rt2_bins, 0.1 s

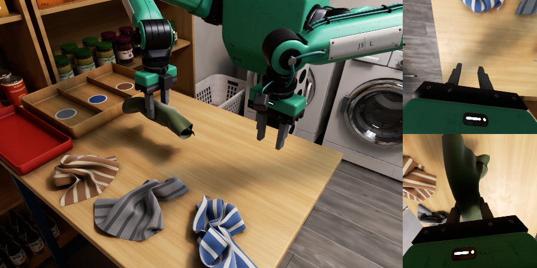R 623 -11 120, 8 0 -100, -100 -3 -8, 42. L 562 309 141, -1 0 -100, -4 -100 0, 40. Base. Camera 1082 555 551, -61 -54 -58, -66 75 -1

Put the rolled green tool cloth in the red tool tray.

0 128 128 128 128 128 128 168 128 128 128 128 128 128 163 130 129 128
